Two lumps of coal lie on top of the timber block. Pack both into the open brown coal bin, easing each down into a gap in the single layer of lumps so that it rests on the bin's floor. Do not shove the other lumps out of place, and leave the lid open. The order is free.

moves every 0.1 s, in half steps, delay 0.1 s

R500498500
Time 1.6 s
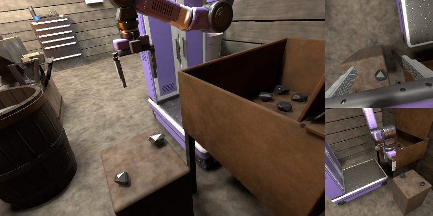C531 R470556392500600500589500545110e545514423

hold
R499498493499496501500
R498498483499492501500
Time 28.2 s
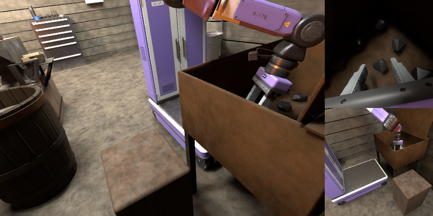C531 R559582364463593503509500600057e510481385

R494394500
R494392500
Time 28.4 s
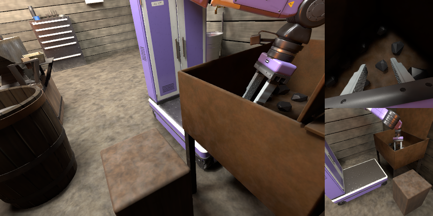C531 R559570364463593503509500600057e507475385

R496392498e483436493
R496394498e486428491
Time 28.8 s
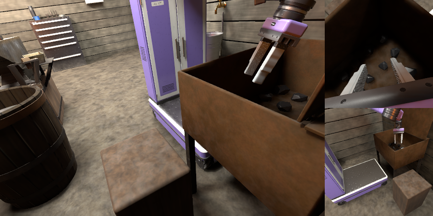C531 R558550364463593503509500600057e504463385

R497436500e500444494
R499462501
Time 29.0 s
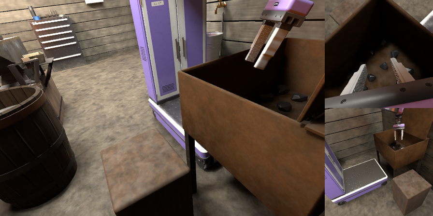C531 R557540363463593503508500600057e504453383

R500484500
hold
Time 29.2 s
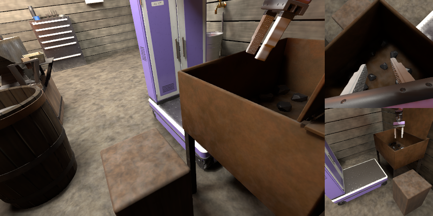C531 R557536363463593503509500600057e503450383

hold
hold
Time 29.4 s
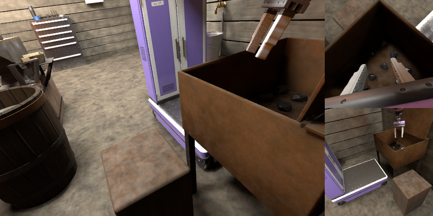C531 R557536363463593504509500600057e504450383

hold
hold
hold
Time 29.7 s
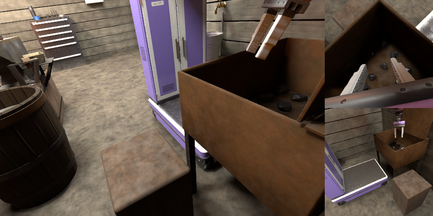C531 R557536363463593504509500600057e504450383

hold
hold
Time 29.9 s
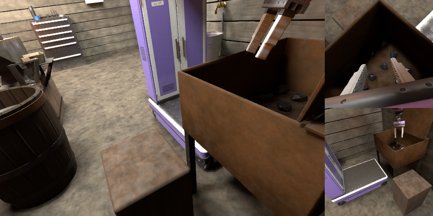C531 R557536363463593504509500600057e504450383

hold
hold
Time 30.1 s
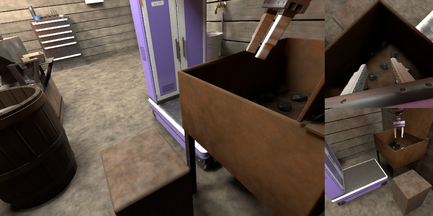C531 R557536363463593504509500600057e504450383

hold
hold
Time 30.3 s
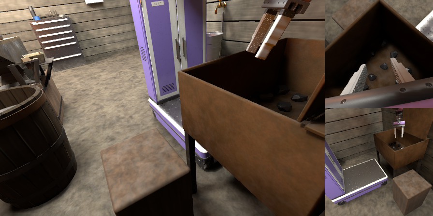C531 R557536363463593504509500600057e504450383

hold
hold
hold
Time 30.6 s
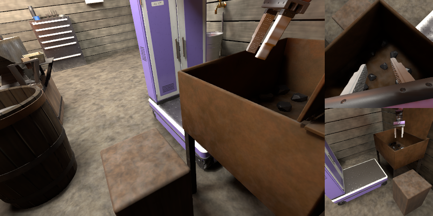C531 R557536363463593504509500600057e504450383

done
